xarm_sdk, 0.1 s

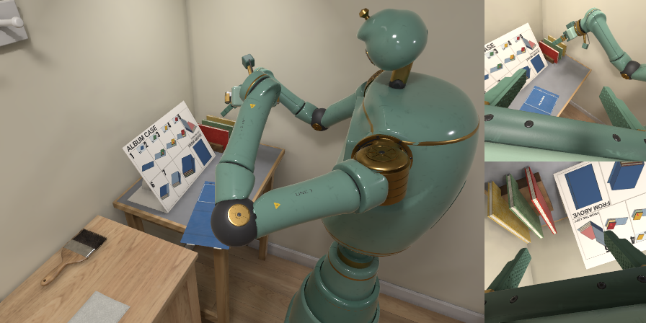R 623 -337 1095, 66 8 -75, 3 99 14, 110. L 399 40 1340, 40 -77 -50, -90 -44 -4, 110. Base. Camera 118 827 1733, 29 -76 -59, -93 -37 1
right.set_servo_cartesian([622.8, -337.3, 1094.5, 169.7, 40.3, 171.4])
right.set_gripper_position(850)
left.set_servo_cartesian([399.3, 40.1, 1340.4, -175.0, -59.9, -68.5])
left.set_gripper_position(850)
base.move(0.0, 0.0, 0.0)

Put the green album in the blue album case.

right.set_servo_cartesian([623.1, -336.9, 1094.4, 169.7, 40.3, 171.4])
left.set_servo_cartesian([399.6, 40.6, 1340.3, -175.0, -59.9, -68.4])
base.move(17.9, -25.6, 0.3)
